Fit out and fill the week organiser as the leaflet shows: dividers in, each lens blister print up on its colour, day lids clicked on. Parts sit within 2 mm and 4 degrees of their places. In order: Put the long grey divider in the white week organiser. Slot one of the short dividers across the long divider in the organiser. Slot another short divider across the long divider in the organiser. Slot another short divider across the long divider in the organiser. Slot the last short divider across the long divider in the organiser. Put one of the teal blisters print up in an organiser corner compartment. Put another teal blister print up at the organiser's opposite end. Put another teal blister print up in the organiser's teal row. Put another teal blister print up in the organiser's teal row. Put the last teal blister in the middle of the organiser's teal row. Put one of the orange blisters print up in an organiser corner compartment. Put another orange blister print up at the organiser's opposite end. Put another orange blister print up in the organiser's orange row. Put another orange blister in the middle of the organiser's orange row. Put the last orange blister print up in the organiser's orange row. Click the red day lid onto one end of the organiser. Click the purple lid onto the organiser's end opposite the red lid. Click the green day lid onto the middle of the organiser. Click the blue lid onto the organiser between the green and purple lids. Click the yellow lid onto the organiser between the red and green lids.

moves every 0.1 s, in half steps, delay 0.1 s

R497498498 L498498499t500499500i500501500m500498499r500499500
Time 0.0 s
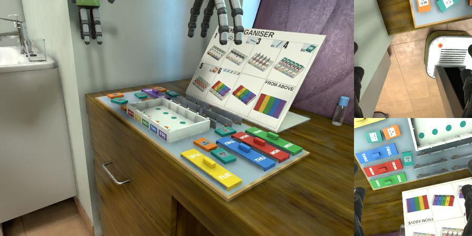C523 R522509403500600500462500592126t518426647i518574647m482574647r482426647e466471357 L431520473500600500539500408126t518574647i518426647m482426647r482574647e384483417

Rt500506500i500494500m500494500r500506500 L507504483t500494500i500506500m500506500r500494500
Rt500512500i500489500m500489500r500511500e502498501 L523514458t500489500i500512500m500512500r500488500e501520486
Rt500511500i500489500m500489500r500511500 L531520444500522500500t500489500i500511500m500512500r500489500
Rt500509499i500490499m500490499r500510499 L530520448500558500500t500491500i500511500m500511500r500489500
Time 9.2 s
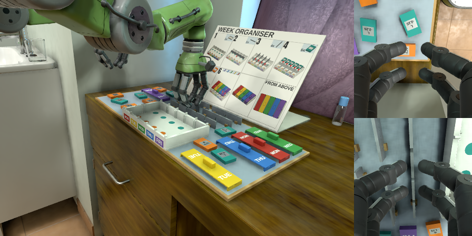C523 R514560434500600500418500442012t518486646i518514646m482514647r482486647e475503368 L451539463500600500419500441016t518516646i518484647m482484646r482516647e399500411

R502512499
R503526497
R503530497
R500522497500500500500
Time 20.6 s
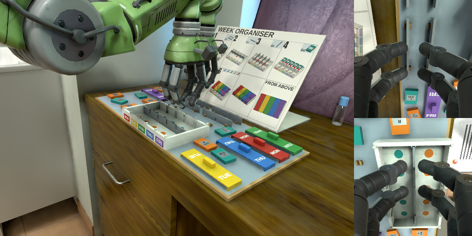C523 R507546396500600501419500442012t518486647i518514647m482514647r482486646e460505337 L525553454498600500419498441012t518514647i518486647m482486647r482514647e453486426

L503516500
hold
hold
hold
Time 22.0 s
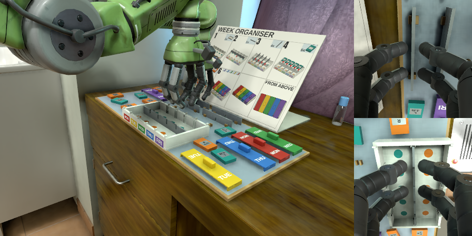C523 R506546396500600501419500442012t518486647i518514647m482514647r482486646e460505337 L523564459500600500419500442012t518514647i518486647m482486647r482514647e452489428

R499498498 L499512496
hold
hold
L497498500
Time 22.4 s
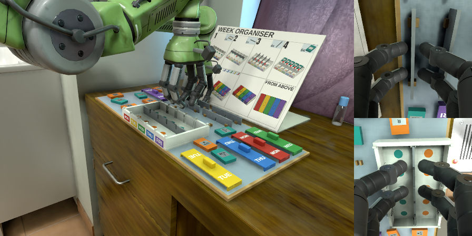C523 R507546396500600501419500442012t518486647i518514647m482514647r482486646e460505337 L523567459500600500419500442012t518514647i518486647m482486647r482514647e453490428

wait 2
Lt500494500i500505500m500505500r500495500
hold
Lt500494500i500505500m500505500r500495500
Lt500494500i500505500m500505500r500495500
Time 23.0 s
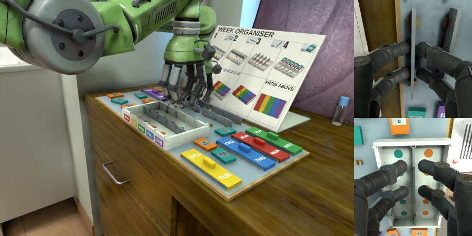C523 R507546396500600501419500442012t518486647i518514647m482514647r482486646e460505337 L523567459500600500419500442004t518510647i518489647m482489647r482511647e453490429

L497494500t500499500i500505500m500505500r500495500
L497486500t500494497i500507497m500507497r500494497
L493468495500512500500t500485491i500520489m500519489r500481489
L487442488500532500500t500477486i500530480m500530480r500470480
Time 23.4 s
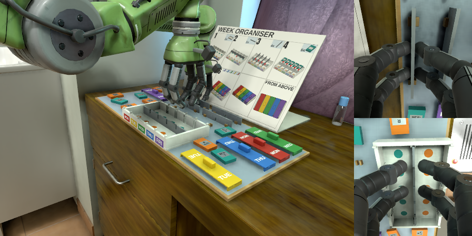C523 R507546396500600501419500442012t518486647i518514647m482514647r482486646e460505337 L523565459500600500419500442000t518507647i518492647m482492647r482508647e452490428

L465436469500558500500t500475485i500533477m500532478r500467478
L435446443500584500500i500533478m500532479r500468479e434552460
L411468421500602500500r500469480
L400484412501608502500t500477486
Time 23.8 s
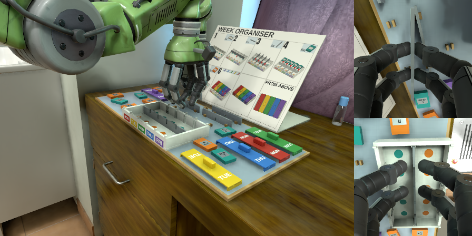C523 R507546396500600501419500442012t518486647i518514647m482514647r482486646e460505337 L514554451501600500401501484000t518506646i518492646m482493646r482507646e439499420

L399496410500608503500
L400504412500608506500
L410510419498600504500
L423516432498586504500
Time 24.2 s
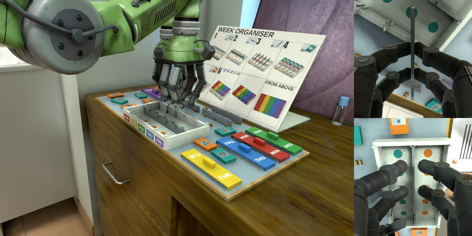C523 R506546396500600501419500442012t518486647i518514647m482514647r482486646e461505337 L496553435502600501413501549000t518506646i518493646m482493646r482507646e423507412

L447516453498560504500
L473510478500530503500
hold
hold
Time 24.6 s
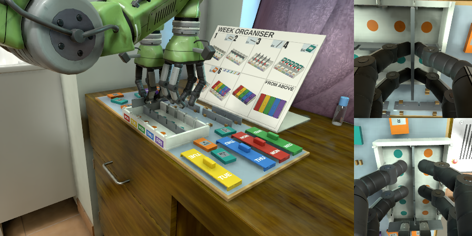C523 R506546396500600501419500442012t518486647i518514647m482514647r482486646e461505337 L485555425501600501442500582000t518506646i518493646m482493646r482507646e412511407

hold
R523498517 L503512500498500501500
R550498539 L504526502497502503500
R576498561 L503528503
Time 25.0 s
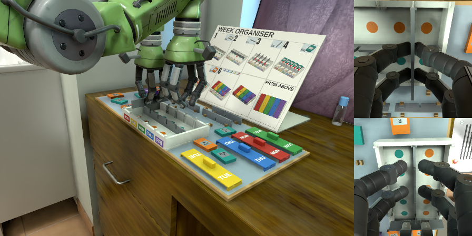C523 R509546398500600501419500442012t518486647i518514647m482514647r482486646e465504342 L485557425500600500442500582000t518506646i518493646m482493646r482507646e413512407

R591500572 L501522502
R599498578 L499518498
R599498578 L497520497
R601508577 L499524498
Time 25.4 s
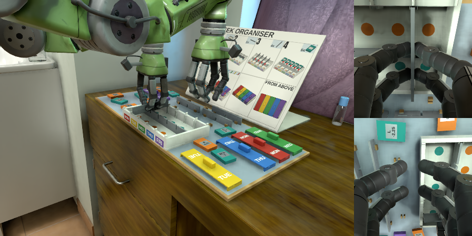C523 R525546411499600499419499442012t518486647i518514647m482514647r482486646e476500354 L486561426499600499443500582000t519506646i518493646m482493645r482507645e413513407

R592524571 L499520498
R566542552 L499516498
R537552531 L497512497
R515538511
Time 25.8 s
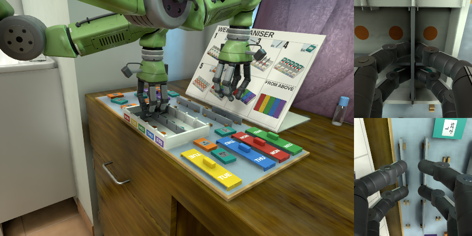C523 R543551425499600499419498442012t518486647i518514647m482514647r482486646e492491369 L486566426499600499443500582000t519506646i518493646m482493645r482507645e412515407

R504514502 L497504497
hold
hold
Lt500482490i500526485m500524486r500476486
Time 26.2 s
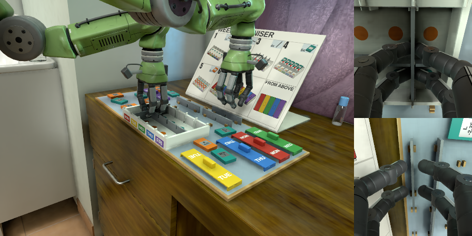C523 R545556427500600500419500442012t518486647i518514647m482514647r482486646e493491370 L486566426499600499443500582000t518506646i518493646m482493645r482507645e412515407

Lt500494497i500509496m500509496r500491496
Lt500501500i500499500m500499500r500501500
Lt500501500i500499500
Lt500501500i500499500m500499500r500501500
Lt500502500i500498500m500498500r500501500
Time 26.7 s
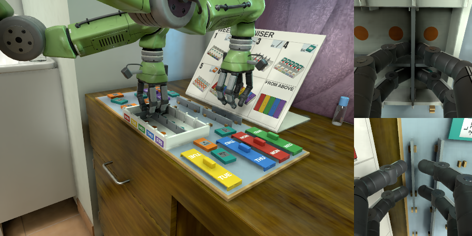C523 R546556427500600501419500442012t518486647i518514647m482514647r482486646e493492370 L486566426499600499443500582001t518508647i518491646m482491646r482509646e412515407

Lt500505500i500496500m500495500r500504500
Lt500506499i500495500m500495500r500506500
Lt500504499i500497500r500504500
Lt500501500
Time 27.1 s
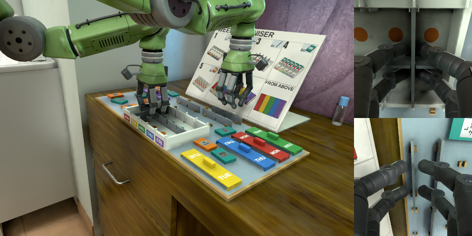C523 R546556427500600501419500442012t518486647i518514647m482514647r482486646e493492370 L486567426499600499443500582011t518514646i518486646m482487646r482514646e412515407

Lm500499501
Lr500500501
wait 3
R486518515 L501466502500514500500
R477536528 L508436509500532500500
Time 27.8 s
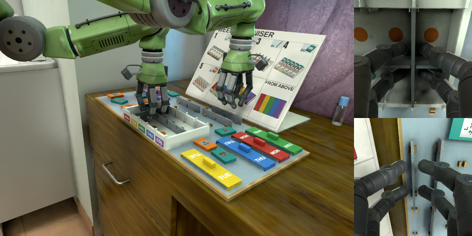C523 R546556427500600501419500442012t518486647i518514647m482514647r482486646e493492370 L486566426499600499444500583012t518514646i518486646m482485647r482515647e412515407

R480540523e497496515 L527430535500564497500e545482519
R492532509499500498500e501494507 L548448559499592498500e568486534
R497528500 L564468577500608500500
R499522498500500500500 L569486583500610500500
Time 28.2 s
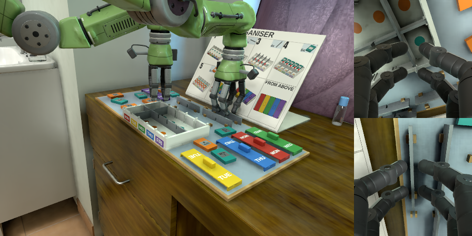C523 R543564431500600500419500442012t518486647i518514647m482514647r482486646e492491373 L493554434500600499490501600012t518514646i518486646m482485647r482514647e420512410

L570498585502610499500
R499502498 L566504580500606497500
L556512568502594496500
L542518551502578496500
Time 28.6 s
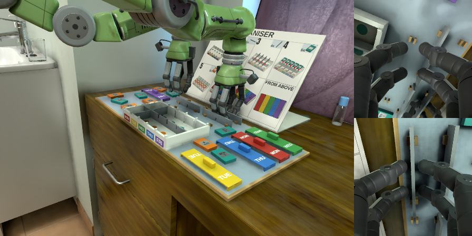C523 R543567431500600500419500442012t518486647i518514647m482514647r482486646e492492373 L508555453498600498567502574012t518514646i518486646m482485647r482514647e439506423

L521514527503546497500
L505504509
hold
L497498497500500497500
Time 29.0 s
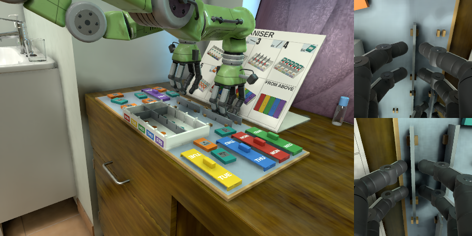C523 R543567431500600500419500442012t518486647i518514647m482514647r482486646e492492373 L511557457499600499581501559012t518514646i518486646m482485647r482514647e442505425

hold
L499500498
Rt500503500i500497500m500496500r500502501
Rt500505500i500494500m500494500r500504501
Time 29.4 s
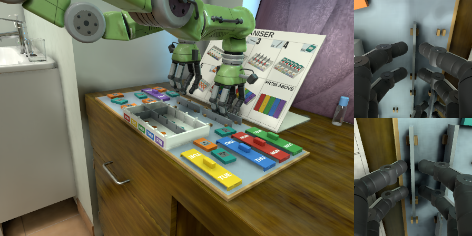C523 R543567431500600500419500442011t518487647i518513647m482513647r482486646e493492373 L511557457500600499581501558012t518514646i518486646m482485647r482514647e442506425

Rt500505500m500494500r500505500
Rt500505500i500494500m500494500r500506500
R497496497t500505500i500494500m500495500r500506500
R497490497t500501499i500498499m500497499r500501499
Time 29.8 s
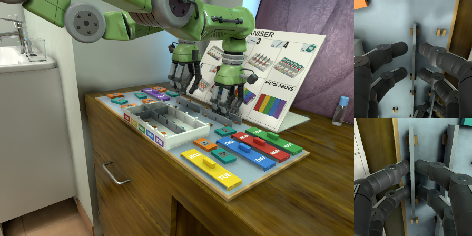C523 R543567431500600500419500442001t518491647i518509648m482508648r482491647e492492373 L511557456500600499581501558012t518514646i518486646m482485647r482514647e442506425

R497480497500504500500t500510495i500485492m500484492r500514493
R491454492500522500500t500519490i500473484m500472483r500526485
R479436481500544500500t500525485i500466477m500465476r500534478
R451438458500572500500e458540457
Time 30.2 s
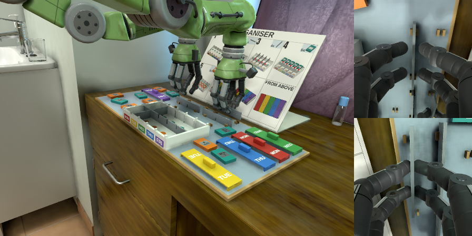C523 R542561430500600500413500450000t518493646i518507646m482506647r482492646e492492372 L511557457500600499581501558012t518514646i518486646m482485647r482514647e442506425

R423454435500594500500t500523486e441562440
R403476420498604501500
R397492417498606501500
R396502416498608504500
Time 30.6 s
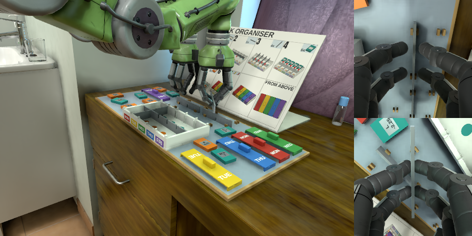C523 R526552417501600501401501512000t518493646i518507646m482506647r482493646e480503360 L511557456500600499581501558012t518514646i518486646m482485647r482514647e442505425

R401506419498606504500
R414512431498594504500
R433518444497574503500
R460514469497544503500
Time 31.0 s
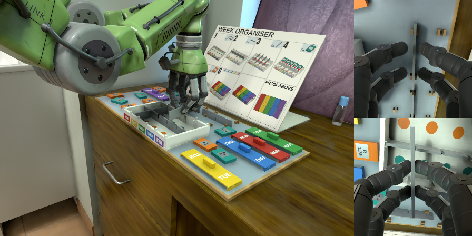C523 R507554401501600501436500577000t518493646i518507646m482506647r482493646e462515341 L511557456500600499581501558012t518514646i518486646m482485647r482514647e442505425

R484506487
hold
hold
R497514497497498500500 L513516484502500499500
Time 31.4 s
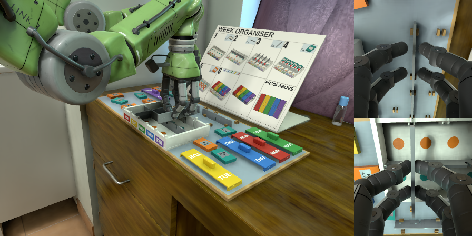C523 R505555400500600500442500581000t518493646i518507646m482506647r482493646e461516340 L511557457500600499581501558012t518514646i518486646m482485647r482514647e442505425

R496526495496498501500 L522532470
R496528495 L518538474
R499520498500498500500 L506532489
R499518498 L500528497
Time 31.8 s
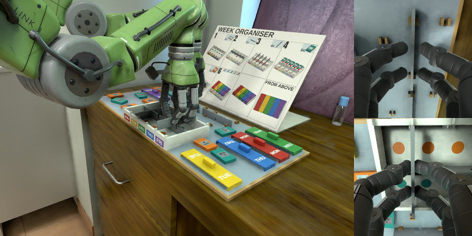C523 R504560399500600498441501581000t518493646i518507646m482506647r482493646e461517340 L515563453500600500581500558012t518514646i518486646m482485647r482514647e443505423

R497520500 L497520500
R499522498 L497512497
R499520498
R499516498
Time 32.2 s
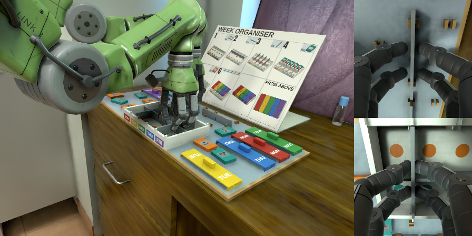C523 R504564399500600498440501580000t518493646i518507646m482506647r482493646e461519339 L515567452500600500581500558012t518514646i518486646m482485647r482514647e443506423

R499512498
L497498500
hold
hold
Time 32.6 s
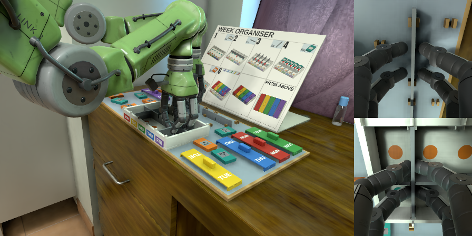C523 R504566399500600499440501580000t518493646i518507646m482506646r482493646e460520339 L515567452500600500581500558012t518514646i518486646m482485647r482514647e443506423

hold
Rt500512494i500482491m500482491r500518491 Lt500496500i500505500m500506500r500494500
Rt499500500i500499500m500499500r500501500
Rt500499500i500501500m500501500r500499500 Lt500495500i500505500m500506499r500494499
Rt500499500i500501500m500501500r500499500 Lt500496500i500505500m500506499r500494499
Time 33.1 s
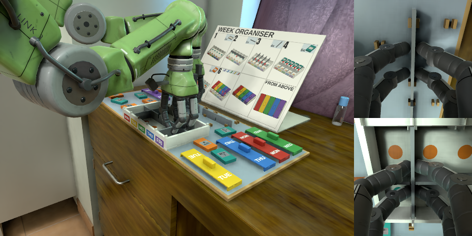C523 R504566399500600499440501580000t518492646i518508647m482507647r482491647e460520339 L515567452500600500581500558004t518510646i518490646m482490647r482510647e443506423

Rt500499499i500501499m500501499r500499499 Lt500496500i500505500m500505500r500495500
Rt500498499i500502499m500502499r500498499 Lt500496498i500506497m500506497r500494497
Rt500494500i500505500m500506500r500495500 Lt500488493i500519489m500519489r500481489
Ri500505500m500506500 Lt500480488i500530481m500530480r500469480
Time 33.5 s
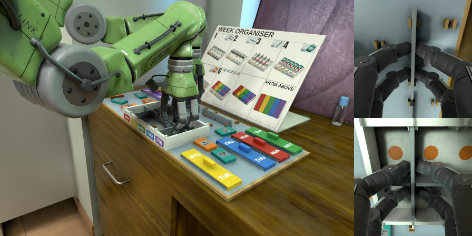C523 R504566399500600498440501580005t518490646i518510646m482510646r482489646e460520339 L515567452500600500581500558000t518508646i518492647m482492647r482508647e443506423

Rt500497501r500497501 Lt500478487i500532479m500533479r500467478
Ri500501500m500501500 Lm500532479
hold
hold
R499466498 L499490498
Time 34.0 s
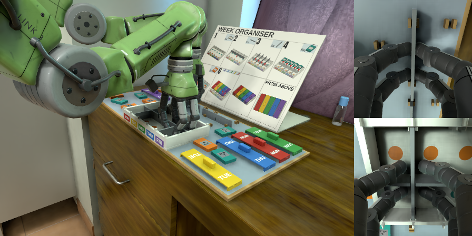C523 R504566399500600498440501580013t518485647i518514646m482514646r482485647e460520339 L515567452500600500581500558000t518507645i518493646m482493646r482507646e443506423

R499432496 L499478498500496500500
R501402480 L495456494500478500500
R505394456 L487440482500456500500
R509418421501500502500 L471440454500428500500
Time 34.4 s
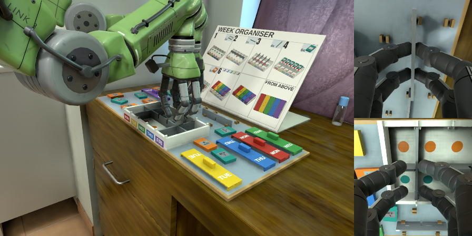C523 R505552397500600499440501580013t518485647i518514646m482514646r482485647e461516339 L514561452500600500575500566000t518507645i518493646m482493646r482507646e443506423

R511454393 L453452427501406502500
R509492394 L442472410501396502500e447524453
R506510415 L441488403498394501500
R505512454 L438502403498394501500
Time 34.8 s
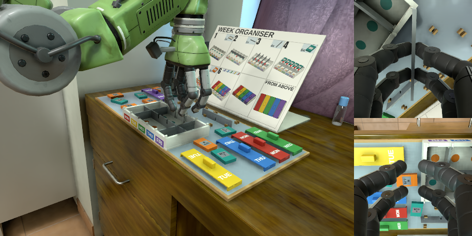C523 R507544377500600500440500580013t518485647i518514646m482514646r482485647e456509329 L505553437501600501520499598000t518507645i518493646m482493646r482507646e435509416

R501506483 L440506406498396501500
L448512421498408501500
R497500500 L458516439497426503500
L474512464497456503500
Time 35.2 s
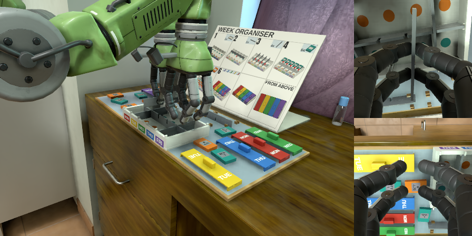C523 R507546374499600499440500580013t518485647i518514646m482514646r482485647e453510326 L494554420501600501454499589000t518507645i518493646m482493646r482507646e421511407

L490506485498482501500
hold
hold
hold
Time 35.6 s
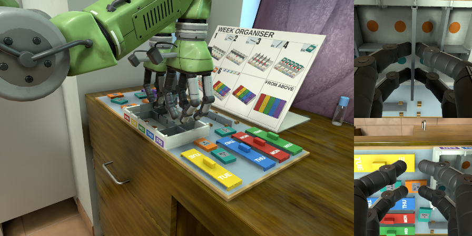C523 R508546374499600499440500580013t518485647i518514646m482514646r482485647e454510326 L492556417500600501442499581000t518507645i518493646m482493646r482507646e418511405

hold
R497498500
L499498498
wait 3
L497512500497500500500
L496524501
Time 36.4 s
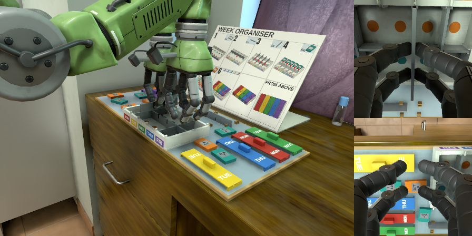C523 R507546374500600499440500580013t518485647i518514646m482514646r482485647e453510326 L492556417500600501442499582000t518507645i518493646m482493646r482507646e418511405

L497526503
L498520501
L499518498
L499520498
